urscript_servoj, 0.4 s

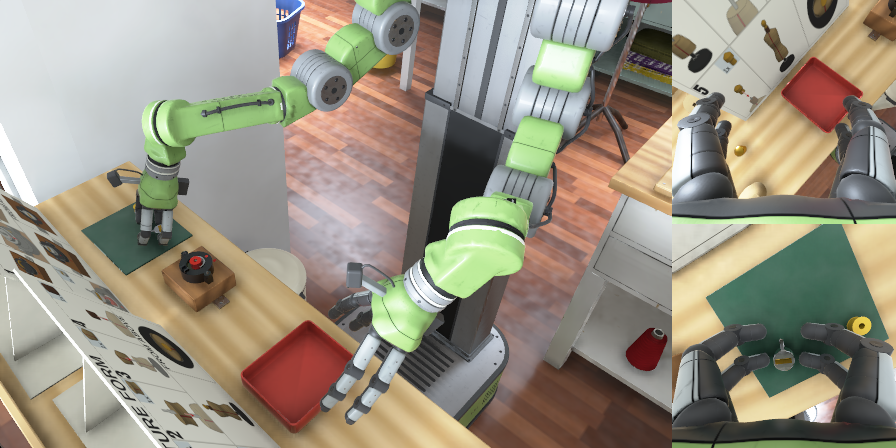R joints 12 -17 66 49 23 -94 133, 558 -319 14, 30 -15 -94, -45 -89 0, 33, tips 19 -25 131, 18 25 131, -18 25 131, -18 -25 131. L joints 18 -7 47 86 75 -128 80, 565 223 166, 47 -36 -81, -74 -66 -13, 126, tips 18 74 147, 18 -74 147, -18 -74 147, -18 74 147. Torso joints 754. Base. Camera 864 494 781, -52 -51 -68, -71 71 1
servoj([0.2066, -0.2969, 1.1434, 0.8635, 0.4082, -1.6421, 2.3244]) # right
rq_move(188) # right
set_thumb([0.019, -0.025, 0.131]) # right
set_index([0.018, 0.025, 0.131]) # right
set_middle([-0.018, 0.025, 0.131]) # right
set_ring([-0.018, -0.025, 0.131]) # right
servoj([0.3065, -0.1190, 0.8254, 1.4992, 1.3114, -2.2271, 1.3935]) # left
rq_move(0) # left
set_thumb([0.018, 0.074, 0.147]) # left
set_index([0.018, -0.074, 0.147]) # left
set_middle([-0.018, -0.074, 0.147]) # left
set_ring([-0.018, 0.074, 0.147]) # left
set_torso([0.754])
set_base([0.000, 0.000, 0.0000])

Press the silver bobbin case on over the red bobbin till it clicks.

servoj([0.2063, -0.3019, 1.1418, 0.8666, 0.4061, -1.6367, 2.3230]) # right
rq_move(210) # right
set_thumb([0.019, -0.020, 0.131]) # right
set_index([0.018, 0.018, 0.131]) # right
set_middle([-0.018, 0.019, 0.131]) # right
set_ring([-0.018, -0.018, 0.131]) # right
set_base([0.000, 0.000, -0.0001])
